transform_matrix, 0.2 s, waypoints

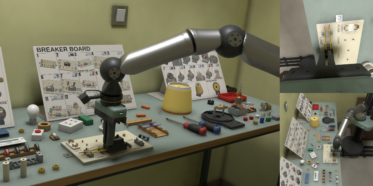R 736 99 53, 0 0 -100, 65 -76 0, 8. Camera 601 1122 500, 5 -96 -27, -99 -7 9
matrix: 0.759 0.651 0.000 0.736 0.651 -0.759 -0.003 0.099 -0.002 0.003 -1.000 0.053; gripper: 0.008

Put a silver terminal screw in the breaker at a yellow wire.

matrix: 0.760 0.650 0.000 0.736 0.650 -0.760 -0.004 0.098 -0.003 0.003 -1.000 0.051
